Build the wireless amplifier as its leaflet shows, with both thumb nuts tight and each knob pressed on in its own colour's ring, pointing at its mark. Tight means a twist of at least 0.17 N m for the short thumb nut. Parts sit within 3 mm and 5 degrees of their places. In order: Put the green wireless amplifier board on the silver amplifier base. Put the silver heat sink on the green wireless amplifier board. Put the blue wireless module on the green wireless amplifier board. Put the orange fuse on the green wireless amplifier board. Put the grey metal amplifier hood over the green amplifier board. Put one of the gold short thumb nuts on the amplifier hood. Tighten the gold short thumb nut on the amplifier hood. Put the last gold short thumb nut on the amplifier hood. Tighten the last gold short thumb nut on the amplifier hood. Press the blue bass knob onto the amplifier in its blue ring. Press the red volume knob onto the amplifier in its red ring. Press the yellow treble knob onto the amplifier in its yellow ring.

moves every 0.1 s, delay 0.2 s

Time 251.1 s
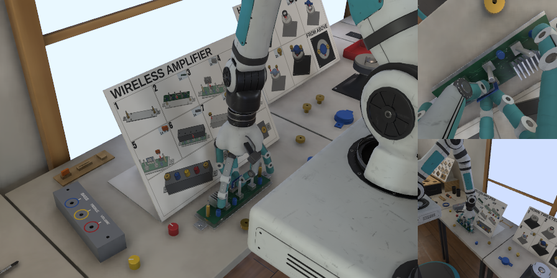C535 R515667444497599489425505566001t500491647i589471645m505506646r494506646l411471646e534508424

hold
Rt500514492m492490493r508490493
Rt500499500m500499500r500499500
Rm500501500r500501500
R501501499m500500499
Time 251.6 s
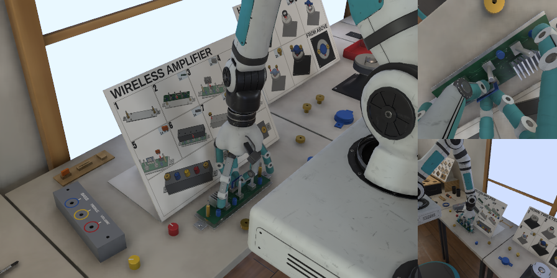C535 R515667444497599489425505566001t500491647i589471645m505506646r494506646l411471646e534508424

R501501499t500500499m500501499r500501499
Rt500499499i502499499m500501499r500501499l498500499
Rt500497499i503499499m502503499r499502499l497499499
Rt500497500
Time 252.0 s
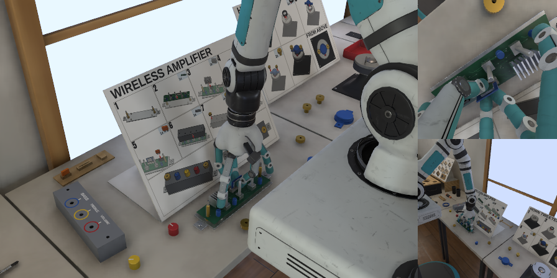C535 R515667444497599489425505566005t500489647i589471645m506508646r492508646l411471645e534508424

Rm501502500
Ri510497494r500502501l490497493
R501498500t500497500i515495491m502504501r498505501l485495490
R501496500t500496500i515495490m503504501l484495489
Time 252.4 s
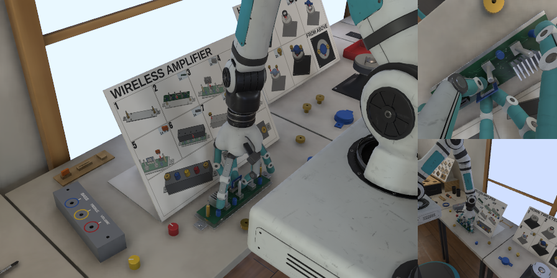C535 R515667444497599489425505566010t500486647i592470644m508510646r492509645l408470644e534508425

R501491499t500497500i511496491l489496491
R501485499t500498500m502503500r498503500l493498494
R501481499t500498500i507498493r498503500
R501477500m501502500l497499497
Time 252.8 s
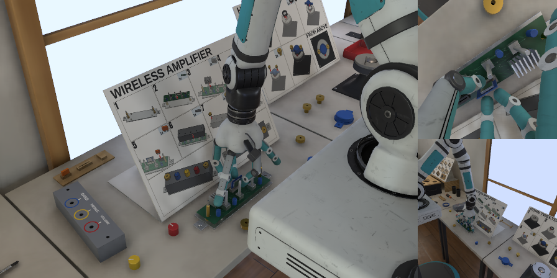C535 R515665444497599489425505566019t500482647i607465635m510514647r490514646l392465633e535507423

R501481500
R501491500i506498494
Ri504499496l499500499
hold
